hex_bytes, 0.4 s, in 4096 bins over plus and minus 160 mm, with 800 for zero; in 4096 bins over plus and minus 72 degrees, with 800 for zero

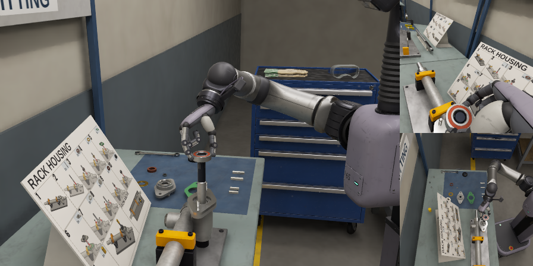R 0 332 857, 20 84 -50, -93 1 -36, 23, tips 13 14 104, 13 62 105, 5 38 53, -8 36 47. Base. Camera 572, 0 31 95, 100 1 0

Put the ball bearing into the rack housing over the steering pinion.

7A380D88E800800800E57800800800800800800800800800800800800800800800
